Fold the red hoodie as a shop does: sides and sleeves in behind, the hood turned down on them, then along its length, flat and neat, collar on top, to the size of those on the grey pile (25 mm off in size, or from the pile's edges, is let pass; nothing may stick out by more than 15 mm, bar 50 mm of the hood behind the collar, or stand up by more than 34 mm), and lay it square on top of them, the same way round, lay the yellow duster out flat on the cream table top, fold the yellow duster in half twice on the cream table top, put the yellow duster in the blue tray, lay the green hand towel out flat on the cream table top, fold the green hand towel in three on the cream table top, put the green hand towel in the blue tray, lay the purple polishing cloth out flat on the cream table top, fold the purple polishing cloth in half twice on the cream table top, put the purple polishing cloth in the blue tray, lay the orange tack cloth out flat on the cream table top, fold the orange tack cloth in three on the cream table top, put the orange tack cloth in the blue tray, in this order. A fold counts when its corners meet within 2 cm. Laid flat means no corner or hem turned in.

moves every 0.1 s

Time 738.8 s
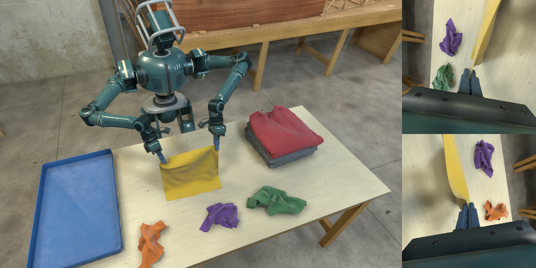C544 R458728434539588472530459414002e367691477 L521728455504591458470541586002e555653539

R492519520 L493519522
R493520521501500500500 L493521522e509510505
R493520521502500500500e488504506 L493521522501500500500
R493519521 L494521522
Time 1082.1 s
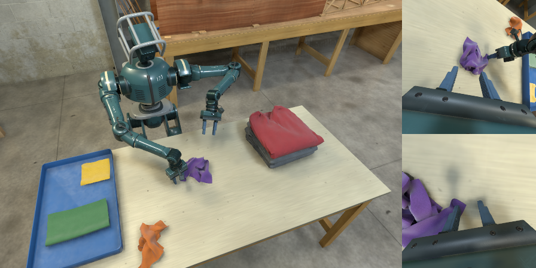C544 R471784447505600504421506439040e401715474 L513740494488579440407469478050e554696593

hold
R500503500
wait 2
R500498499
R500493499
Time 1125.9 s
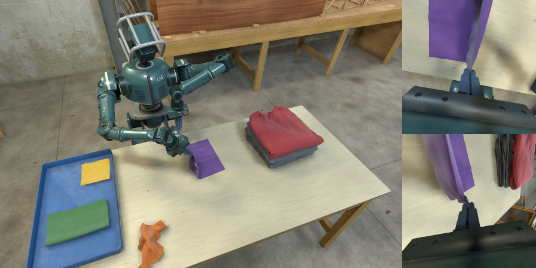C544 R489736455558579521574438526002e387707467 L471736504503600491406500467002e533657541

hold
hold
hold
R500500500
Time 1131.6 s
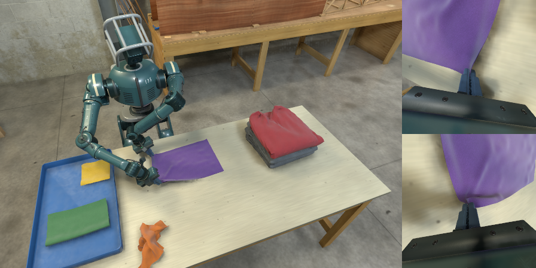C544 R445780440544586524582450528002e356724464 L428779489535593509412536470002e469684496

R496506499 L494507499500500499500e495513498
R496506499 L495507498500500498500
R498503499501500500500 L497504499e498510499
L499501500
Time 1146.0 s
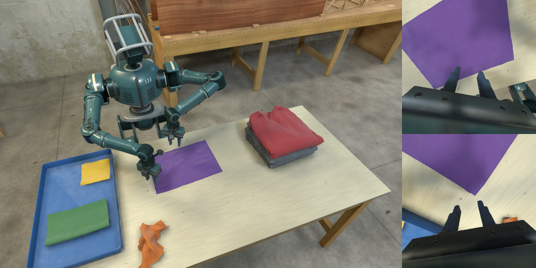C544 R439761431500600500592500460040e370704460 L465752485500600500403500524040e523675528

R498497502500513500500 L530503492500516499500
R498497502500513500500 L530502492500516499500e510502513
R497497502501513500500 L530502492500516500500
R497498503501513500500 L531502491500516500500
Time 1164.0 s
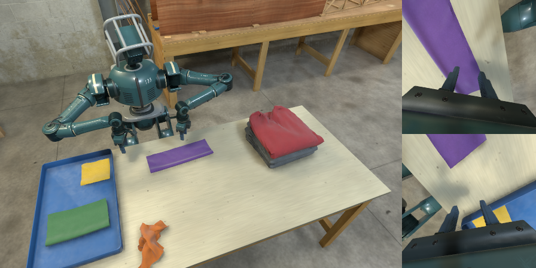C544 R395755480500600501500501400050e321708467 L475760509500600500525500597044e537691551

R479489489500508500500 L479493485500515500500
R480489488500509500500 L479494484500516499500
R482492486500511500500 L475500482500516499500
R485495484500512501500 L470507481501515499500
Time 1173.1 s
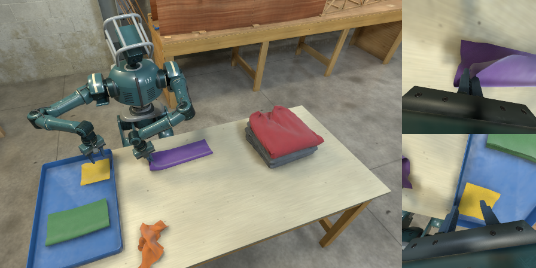C544 R368746454500600500435500424050e299700482 L429778477526596511589472537003e482700498

L492515498503500492500
L495510499
hold
hold
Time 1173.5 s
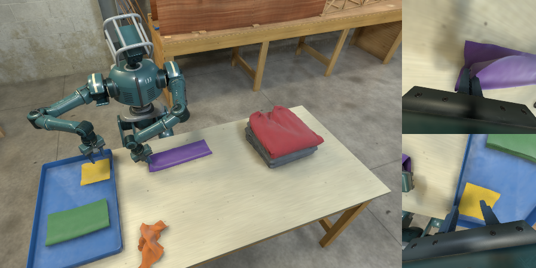C544 R368746454500600500435500424050e299700482 L427781477531594513587466536003e475703497

hold
hold
hold
L499500499500500500519
hold
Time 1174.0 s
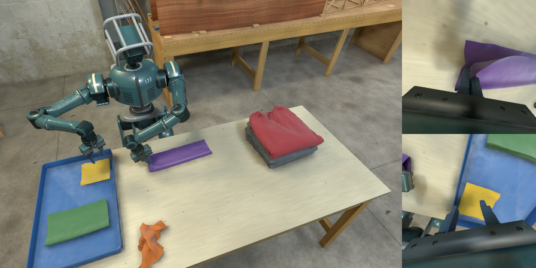C544 R368746454500600500435500424050e299700482 L427781476531594513587466536007e475703497

L498500500500501500500
hold
L499499499499500501500
L498499498499500502500
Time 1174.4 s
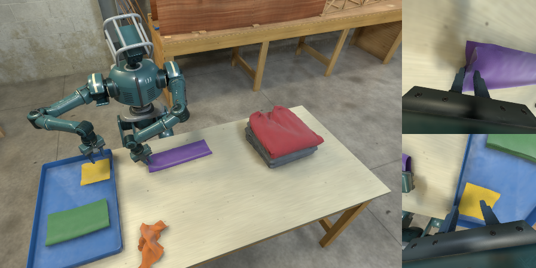C544 R368747454500600500435500424050e299700482 L426781476530595512588467536022e474703496

L494500497499500504500
L491501497498500506500
L490501497497500507500
L489501496497500507500
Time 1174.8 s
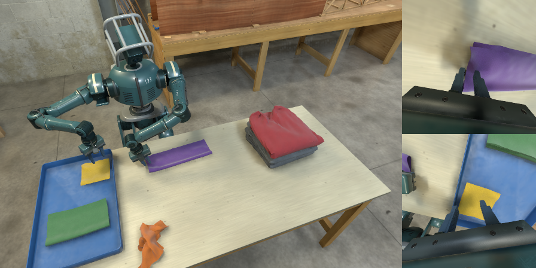C544 R368746454500600500435500424050e299700482 L422781474522597508590477537022e476703497

L489501496497500507500
L490500496497500508500
L491500496497500508500
L491498497497500507512
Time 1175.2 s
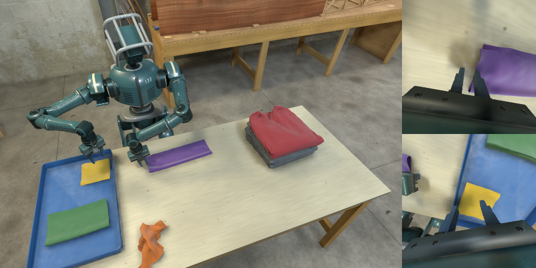C544 R368746454500600500435500424050e299700482 L418781473511599504592489538022e478704497

L496491499498500506500
L502484500498500506500
L504481501498500506500
L503482501498500505500
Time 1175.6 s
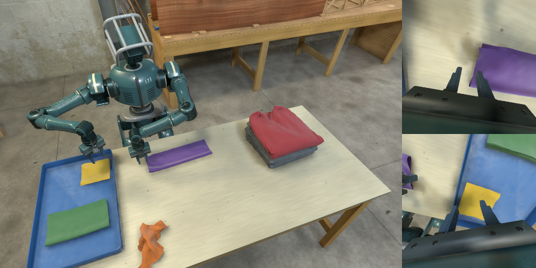C544 R368746454500600500435500424050e299700482 L418774473502600500593498538034e485702499

L502489501
hold
hold
hold
L505504502
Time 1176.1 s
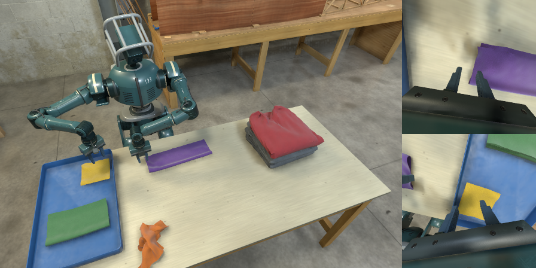C544 R368747454500600500435500424050e299700482 L419773473500600500593500538034e487700499

L510508504
L512509505500500501500
L512509505
L512508506
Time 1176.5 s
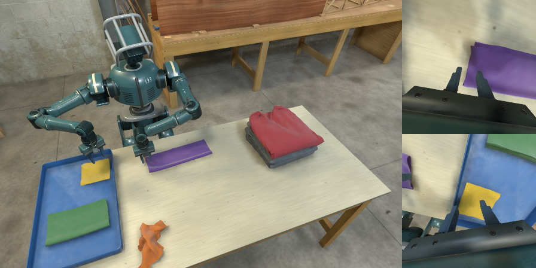C544 R368746454500600500435500424050e299700482 L423776475500600500593501538034e492702501

L511508505
L507509504
L503511502
L501512501
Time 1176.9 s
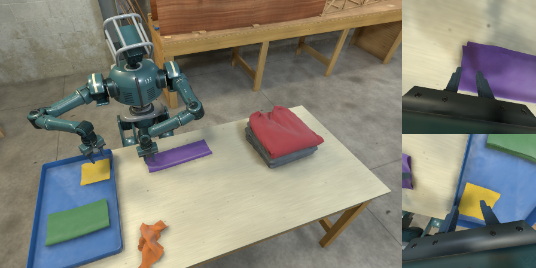C544 R368746454500600500435500424050e299700482 L427780477500600500593501538034e494704502

L501511500
L500506500
hold
hold
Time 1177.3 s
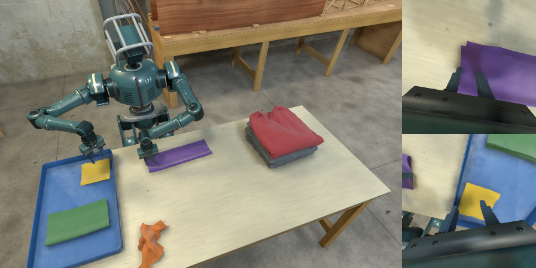C544 R368747454500600500435500424050e299700482 L427783477500600500593500538034e494705503

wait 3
L500501500
L500502500
L500503500
L500503500
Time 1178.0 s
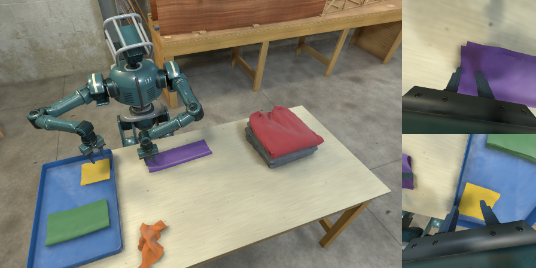C544 R368747454500600500435500424050e299700482 L427784477500600500593500538034e494706503

L500504500
L500504500
hold
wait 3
L501500501
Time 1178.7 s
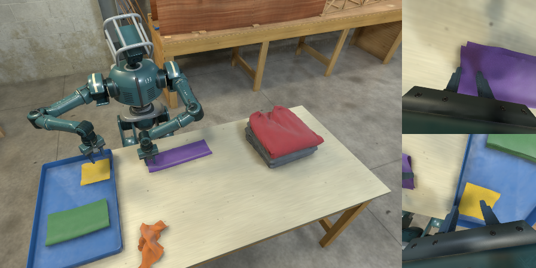C544 R368746454500600500435500424050e299700482 L427784477500600499593500538034e494706503

L501496502
L503496502
L505498502
L504503501
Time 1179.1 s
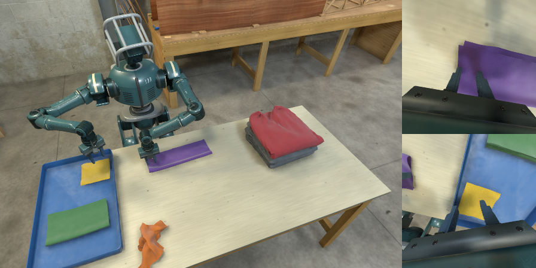C544 R368746454500600500435500424050e299700482 L428783478500600500593500538034e495705503

L502506500
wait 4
L501503500
hold
hold
L501504500
hold
hold
L501503501
hold
hold
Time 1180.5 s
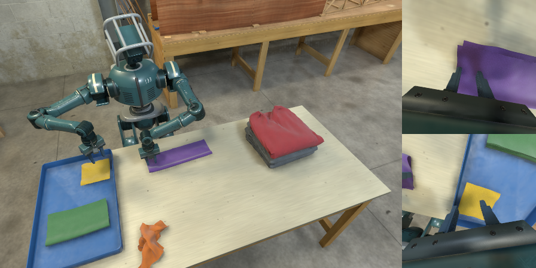C544 R368747454500600500435500424050e299700482 L428784478499600499593501538034e496706503

L501503501501499499496
L502504501
L503504501501500500492
hold
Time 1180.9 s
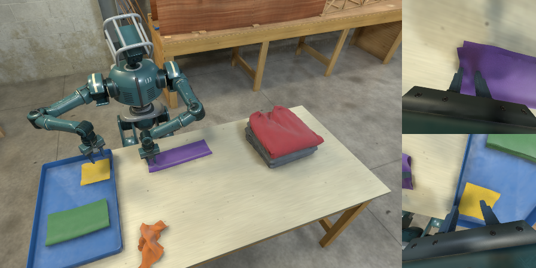C544 R368746454500600500435500424050e299700482 L428784478499600500592501538026e496706503

L503503502500500499497
L504504502
L504504502501500499496
hold
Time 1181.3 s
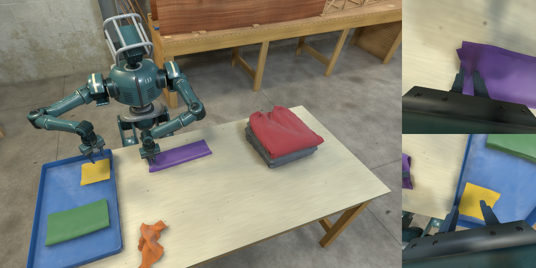C544 R368746454500600500435500424050e299700482 L429784478499600499592501538020e496706504

L503503501501500499496
L504504502
L504504502500500500496
L504503502
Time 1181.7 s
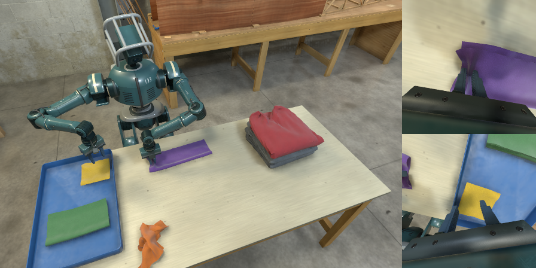C544 R368746454500600500435500424050e299700482 L430784478499600499593501538014e497706504

L504504502501500499496
hold
L503504501500500499497
L504504502
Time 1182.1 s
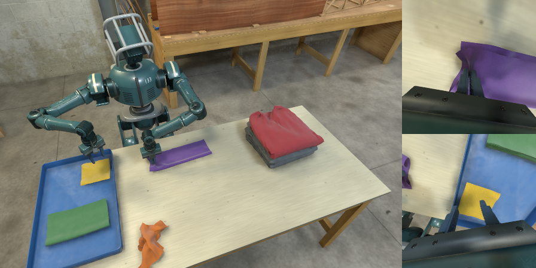C544 R368746454500600500435500424050e299700482 L431784479499600499593501538005e498706504

L504504502501499499497
hold
L502503501
hold
L502504501
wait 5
L502498501
